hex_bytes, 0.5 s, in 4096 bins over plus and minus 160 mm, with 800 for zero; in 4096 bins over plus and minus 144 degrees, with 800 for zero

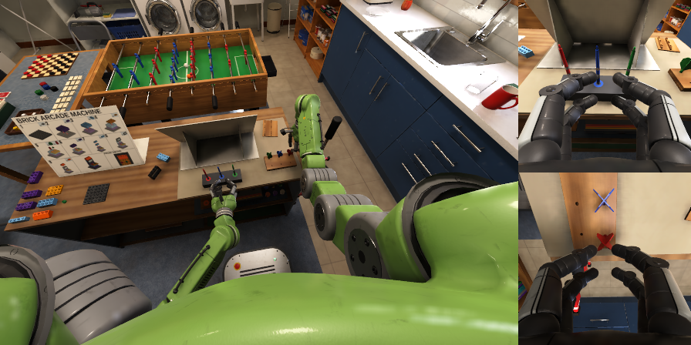R 182 696 541, -1 100 -1, -19 0 98, 18, tips 19 -17 146, 18 17 147, -18 17 146, -18 -17 146. L -154 679 324, -17 34 92, 98 0 19, 20, tips 18 18 146, 18 -18 147, -18 -18 147, -18 18 147. Base. Camera 1550, 0 87 49, 100 0 0

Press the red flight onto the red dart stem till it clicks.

80C7F580B800800800DAC800800800800800800800800800800800800800800800800800800D81800800800800800800800800800800800800800800800
